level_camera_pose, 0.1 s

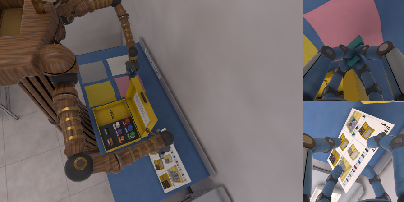R 181 1152 336, 2 98 17, 99 -5 14, 79, tips 0 -49 179, 50 0 179, 0 49 179, -50 0 179. L -24 1379 1073, 1 100 0, 72 -1 70, 24, tips 0 22 179, 13 1 178, 1 -22 178, -12 0 179. Base. Camera 2392, 10 86 49, 99 -11 0
R545788334502598517599495514079t500500500i500500500m500500500r500500500 L494845518501600500572499570024t500500500i500500500m500500500r500500500 B500500500

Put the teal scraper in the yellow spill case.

Rr499500500 L482844515500600500563500577009t500486493i482499489m499520489r522500487
